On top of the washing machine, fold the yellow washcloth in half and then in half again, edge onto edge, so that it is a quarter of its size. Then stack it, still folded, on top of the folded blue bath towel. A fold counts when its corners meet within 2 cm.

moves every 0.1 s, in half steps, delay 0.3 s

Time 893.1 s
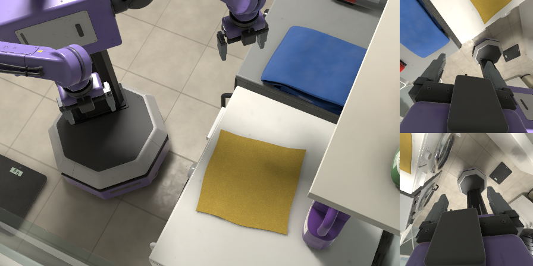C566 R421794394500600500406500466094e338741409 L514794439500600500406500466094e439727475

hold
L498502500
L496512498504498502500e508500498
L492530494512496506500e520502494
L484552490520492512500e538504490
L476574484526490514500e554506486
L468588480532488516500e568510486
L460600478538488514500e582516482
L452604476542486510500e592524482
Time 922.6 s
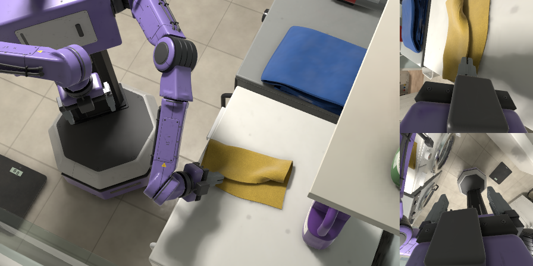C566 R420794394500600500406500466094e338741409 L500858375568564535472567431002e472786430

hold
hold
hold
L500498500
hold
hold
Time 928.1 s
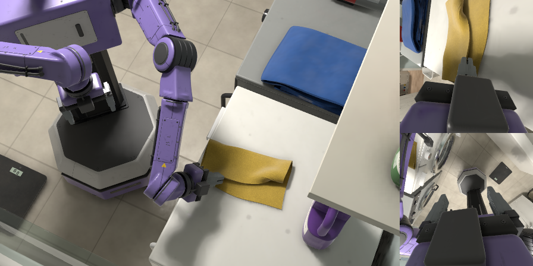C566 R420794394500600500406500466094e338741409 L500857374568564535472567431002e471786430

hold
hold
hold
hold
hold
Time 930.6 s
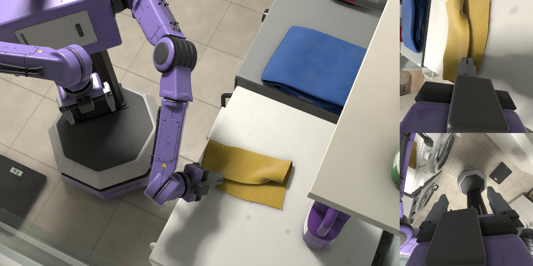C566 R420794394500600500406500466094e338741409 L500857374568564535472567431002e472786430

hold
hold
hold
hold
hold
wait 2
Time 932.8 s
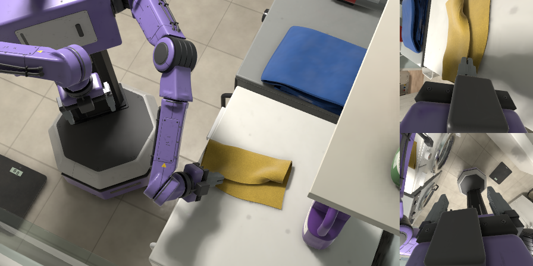C566 R420794394500600500406500466094e338741409 L500857374568564535472567431002e471786430

hold
hold
hold
hold
hold
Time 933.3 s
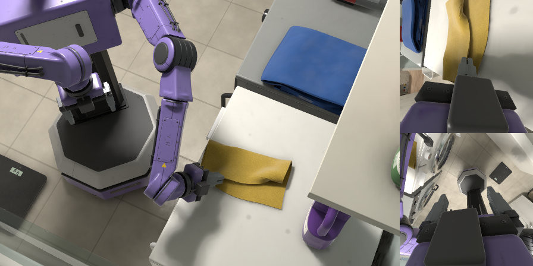C566 R420794394500600500406500466094e338741409 L500858374568564535472567431002e471786430

hold
hold
hold
hold
hold
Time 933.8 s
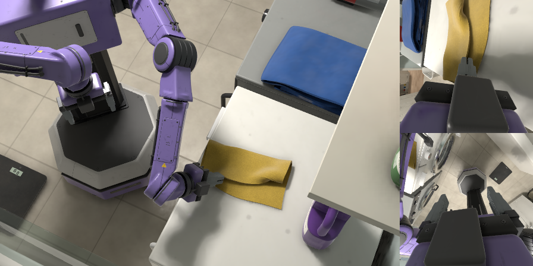C566 R420794394500600500406500466094e338741409 L500857374568564535472567431002e471786430

hold
hold
hold
hold
hold
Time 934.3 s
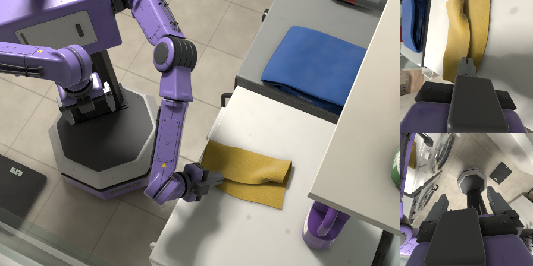C566 R420794394500600500406500466094e338741409 L500857374568564535472567431002e471786430

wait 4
L496502500498500496500
L494504500498500494526
hold
L496502498
L498500498
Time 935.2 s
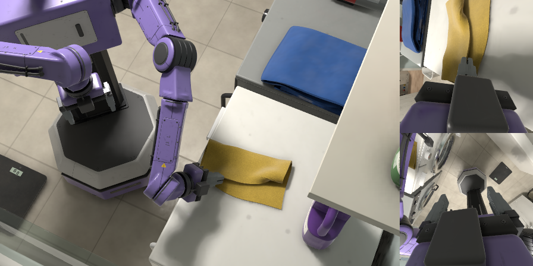C566 R421794394500600500406500466094e338741409 L499858374570563535474567431016e471786430

L498500494
L494496484494500502500
L490492474490500504500
L490486468484498512500
L494480470482494518500
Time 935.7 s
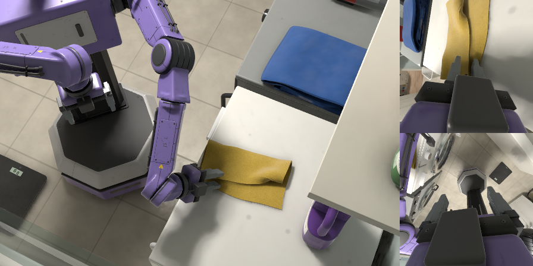C566 R421794394500600500406500466094e338741409 L499858373570563534474567430028e470787429

L498472476478490526500
L504468482478488532500e538480522
L508468486476486536500
L514474490476486538520
L532480500476488536500
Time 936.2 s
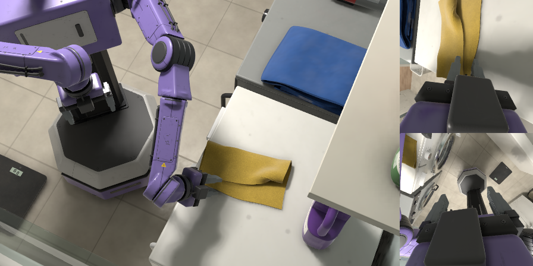C566 R420794394500600500406500466094e338741409 L497853367558576528469552421028e472784431

L552484510474492536500
L570490520472494536500
L580494526472496536500
L584498530472496534500e582510582
L584498530472496534500
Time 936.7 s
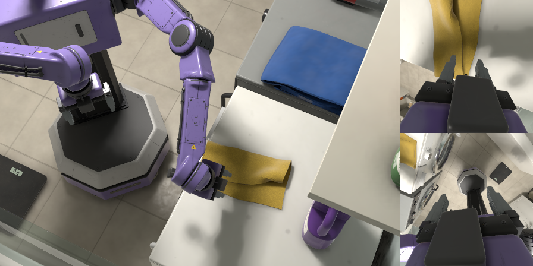C566 R420794394500600500406500466094e338741409 L505849367532593515465527410048e486780441

L574498526474496530500
L562498522478498526500
L538498514486498516500
hold
hold
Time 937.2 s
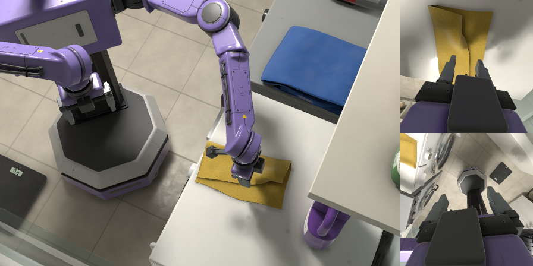C566 R421794394500600500406500466094e338741409 L522848373509600496464499407048e501782457

hold
hold
hold
hold
L494524498502498506500
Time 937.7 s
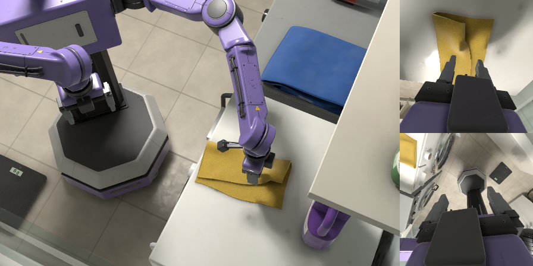C566 R420794394500600500406500466094e338741409 L525848374505600493465496407048e502783459

L488546496504496510500
L486558494504496512500
L492554496504496508500
L496546498
L498540500500498502490
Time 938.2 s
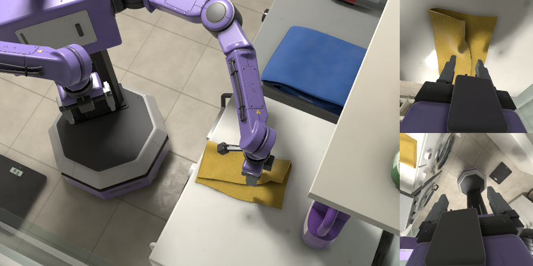C566 R420794394500600500406500466094e338741409 L523854374501600495467496406048e501786456

L500526502500500500500
L502512504500500500485
L502502506e506506510
L502500510500500500490
L504500514
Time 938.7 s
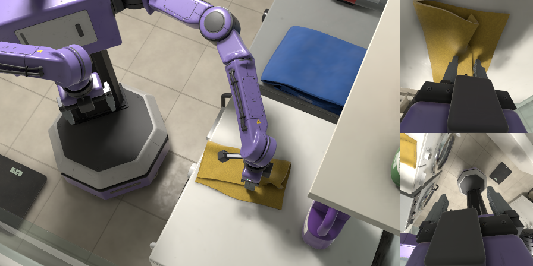C566 R420794394500600500406500466094e338741409 L523862374499600496468496405028e500789454

L504500514500500500491
L504500514
L504500512500500500495
L504500512500500500495
L504500512
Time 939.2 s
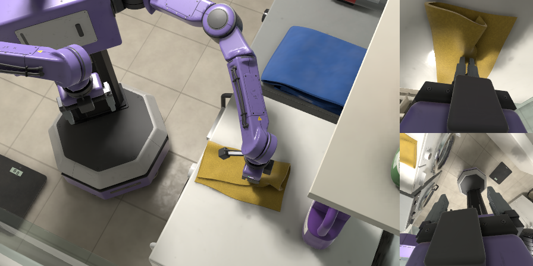C566 R420794394500600500406500466094e338741409 L524862376499600496468496405009e502789457

hold
L502496504500500498500
L500480500500500492500
L500462498502500484500
L498452498502500476500
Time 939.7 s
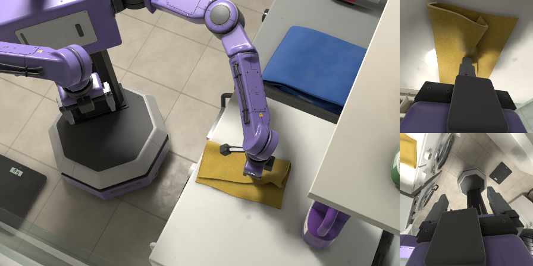C566 R420794394500600500406500466094e338741409 L524862378499600496468496405000e504789459

L498450498502502468500
L498454496502502462500
L500456496504502458500e490468498
L500460496504502456500
L500462498504502458500
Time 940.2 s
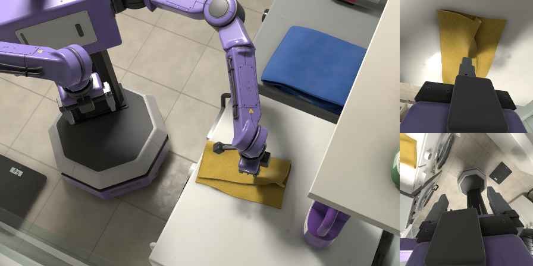C566 R420794394500600500406500466094e338741409 L524853378518598497467503406000e503781461

L500472498502502470500
L500486500502502484500
L500496500
hold
hold
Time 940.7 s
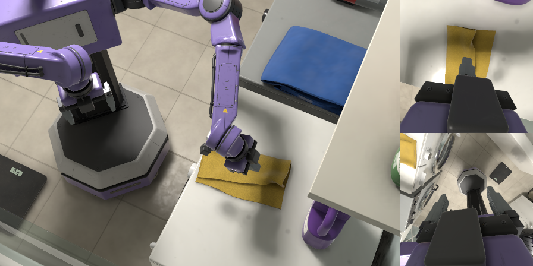C566 R420794394500600500406500466094e338741409 L524846377543590499468514406000e500776459

L506502500502514502538
L514504500502530504500
L520506500504542506500
L522506500502544506500
L520506498504544506500
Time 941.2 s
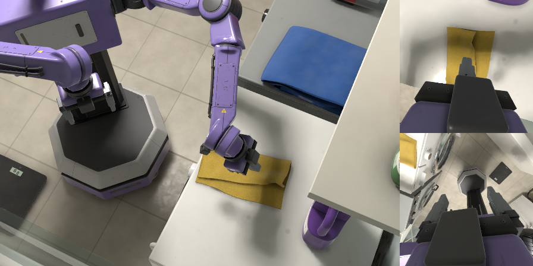C566 R420794394500600500406500466094e338741409 L525846377542591497461515409000e501776460

L520506498504544506500e520524530
L518504498504544506500e518524526
L520506500502544506500
L520504500502544506500
L520504500502544506500
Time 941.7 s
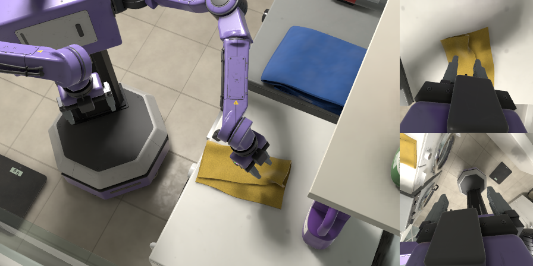C566 R420794394500600500406500466094e338741409 L530847377535593486432515428038e506780467

L520504500504544506500
L518506500504546506500
L518506500504546506500
L518504500502544506500
L518504502502544506500
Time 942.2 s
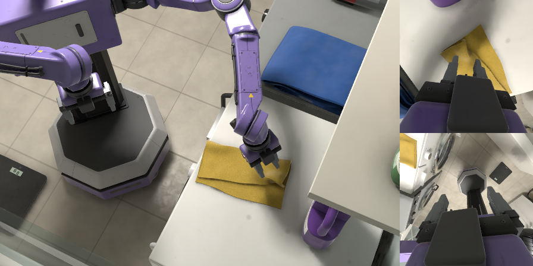C566 R420794394500600500406500466094e338741409 L534848377524595478412512455038e508784470

L518504502502544506500
L520504502504544506500
L520506502504544506500
L518504502504544506500
L516506502502544506500e498522480
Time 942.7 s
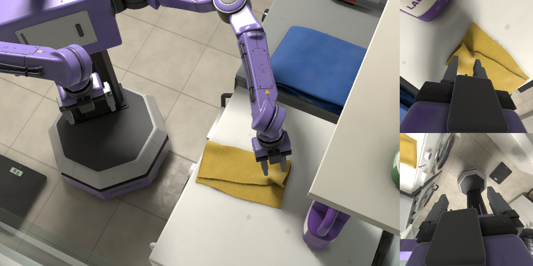C566 R420794394500600500406500466094e338741409 L539849377510596474401508491038e509787471

L516504502502544506500e494522480
L516506502502544506500e492524472
L514508502504544506500
L512512502504544506500
L512518502504532504500
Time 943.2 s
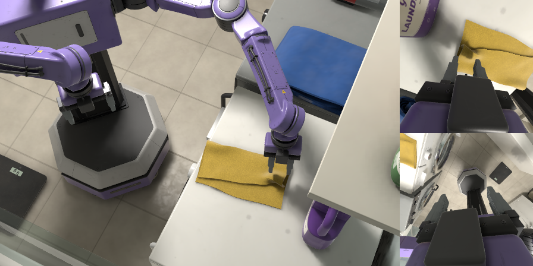C566 R421794394500600500406500466094e338741410 L543851377497597475403503524038e507791467

L512524502504520500500
L508532502504508498500
L506536502
L502538502504500498500
L502536500504500498490
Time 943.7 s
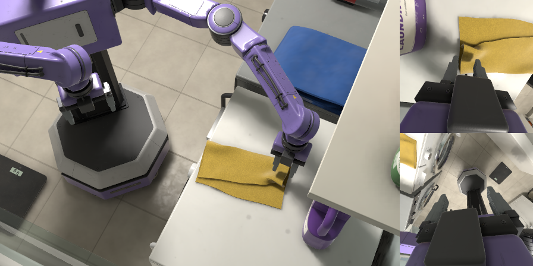C566 R420794394500600500406500466094e338741409 L545856378491597480410500543038e504795459

L498524500
L498512502500500498491
L494502504
L490498506500500500491
L488500506
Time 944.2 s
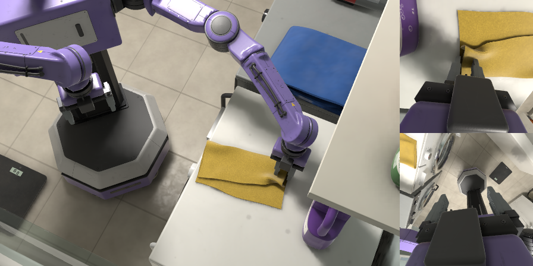C566 R420794394500600500406500466094e338741409 L545862378491598482410500543019e503798457

L486502504500500500495
L488502504500500500495
L488502506
L492500506
L496498502
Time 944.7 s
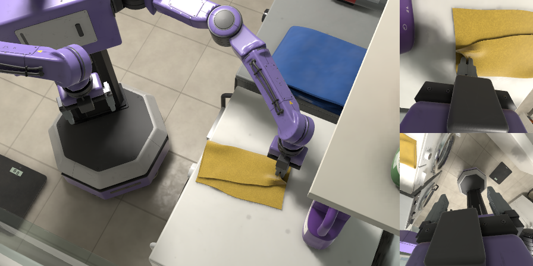C566 R420794394500600500406500466094e338741409 L542861379492598481410501543003e505796461

L498490496496500502500
L500480492490500506500
L498474490484500508500
L498472488482500510500
L498474482478500510500
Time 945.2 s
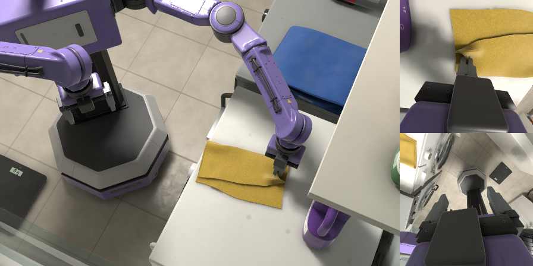C566 R420794394500600500406500466094e338741409 L542859379490597478410500543003e506795463

L498476480476500512500
L500486484482500508500
L498492492
hold
hold
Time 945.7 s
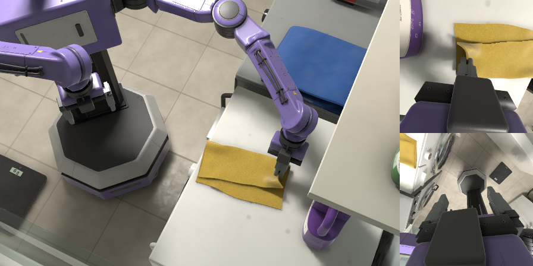C566 R420794394500600500406500466094e338741409 L541855376483592465410500543003e508795467

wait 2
L500506492498500502500
L498514486496500502500
L496518478494500502500
L496518478494500502523
L500512484
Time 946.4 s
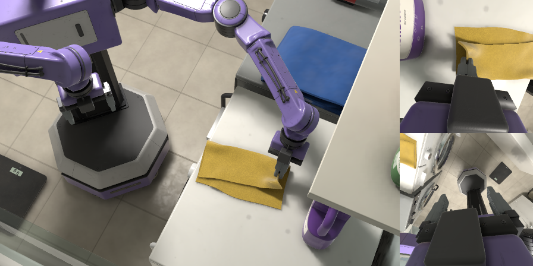C566 R420794394500600500406500466094e338741409 L541855374482591463410500543003e507796466

L502506492
L504500494
L506498498
L506500498
L506498498
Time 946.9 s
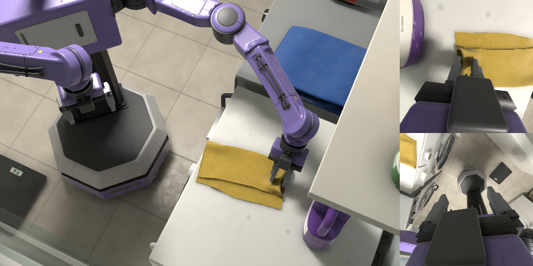C566 R421794394500600500406500466094e338741409 L541858371481590461410500543026e506798463

L506488496
L508474496500500500524
L508464498
L504462504502500498500
L490458518508500496500
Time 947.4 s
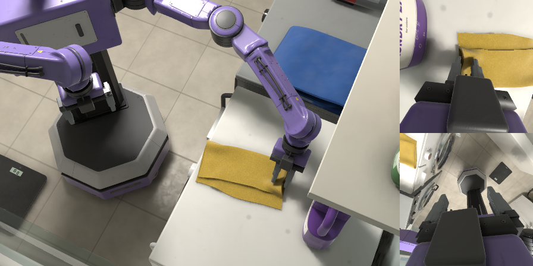C566 R421794394500600500406500466094e338741409 L543857371481590461410500543026e505798460

L476456538516500492500e524470548
L458446560524500490500e528462572
L442442578530500486520e528462578
L422452584534500484500e522462574
L406468582534500484500
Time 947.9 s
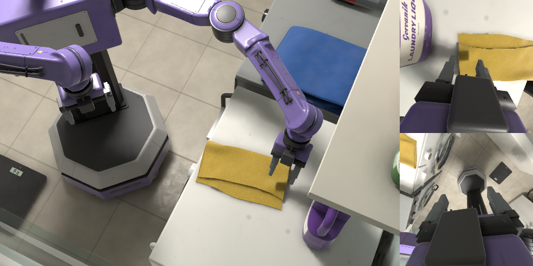C566 R421794394500600500406500466094e338741409 L541848374484593466410500543050e508792467

L396486574534500486500
L396494566532500488500
L410500554528500490500
L430500542522500492500
L458500526514500496500
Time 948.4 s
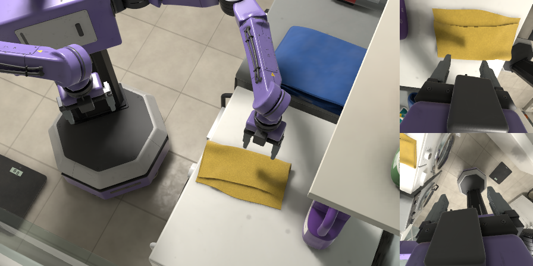C566 R420794394500600500406500466094e338740409 L521840392497599490409501542070e511785481

hold
hold
hold
L504504490500486500478
L506508482500470500500
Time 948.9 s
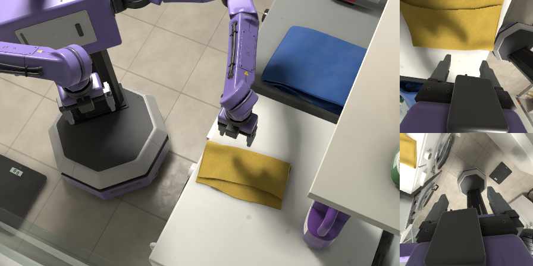C566 R420794394500600500406500466094e338740409 L511840398501600500409501542070e511783482

L510510476500458502500
L512512476500456502500
L512510476498456502500e494500478
L512512476498456500500e494502478
L512510476498456500500e494502478
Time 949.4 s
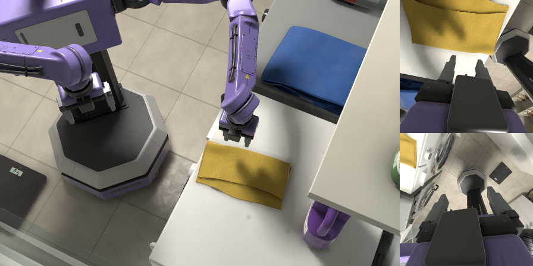C566 R420794394500600500406500466094e338740409 L513841395500600500403500526048e510782478

L512510476500456500500e492500476
L512510476500456500500
L512512476500456500500
L512510476498456500500
L512510476498456500500
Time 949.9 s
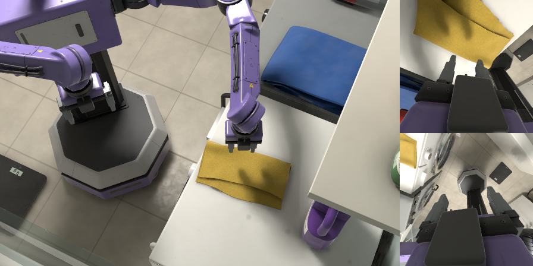C566 R420794394500600500406500466094e338741409 L516844389499600500401499489048e508782473

L512510476498456500500
L512510474498456502500
L512512476498456502500
L512512476498456500500
L512512476498456500500e490506474
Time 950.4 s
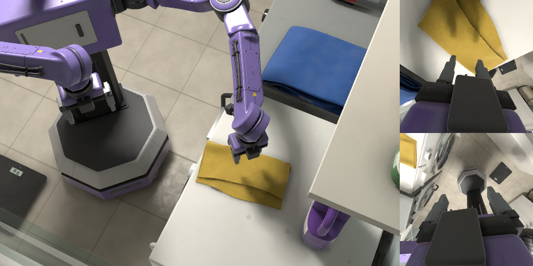C566 R420794394500600500406500466094e338741410 L518846384499600499409499460048e506782467

L514510476500456500500e488510474
L512510476498456500500
L512510476500456500500
L512510476498456500500
L512512478498456502500
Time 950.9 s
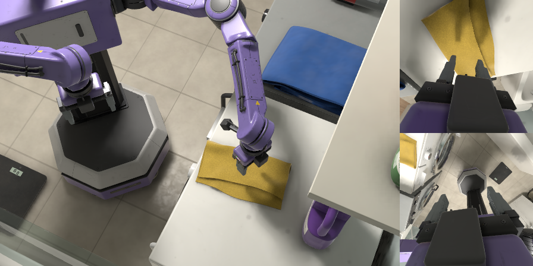C566 R420794394500600500406500466094e338741409 L521849379499600498430497429048e503783461

L510514480498456500500
L510516482498458500500
L508522482500468500500
L508528484500478500500
L504536490
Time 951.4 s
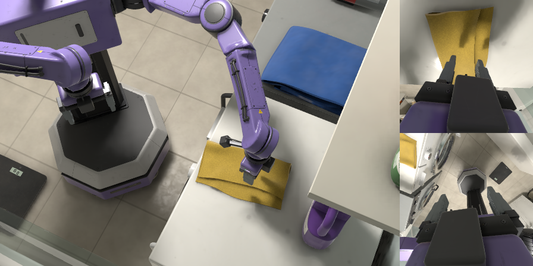C566 R420794394500600500406500466094e338741409 L523852374499600497454496411048e500784455

L504538494
L502542500
L502538500498500500490
L500528502
L500512502498500500485
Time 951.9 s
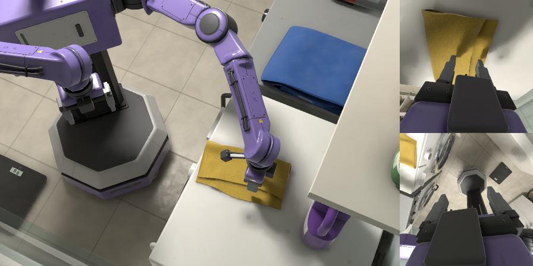C566 R420794394500600500406500466094e338741409 L525858371499600497466497406048e498788451

L502504506500500500500
L504504510500500500490
L504504512
L504506514500500500490
L506504514e512502516
